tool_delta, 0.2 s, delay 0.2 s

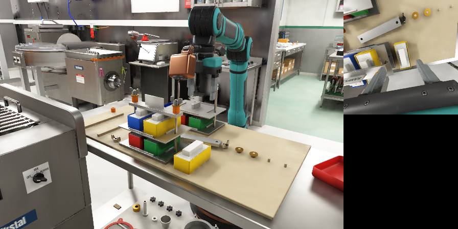R 99 217 787, 0 100 0, 80 0 -61, 72. Base. Camera 465, 0 34 94, 100 -1 0

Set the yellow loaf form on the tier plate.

R507501580500500500500 B500500500
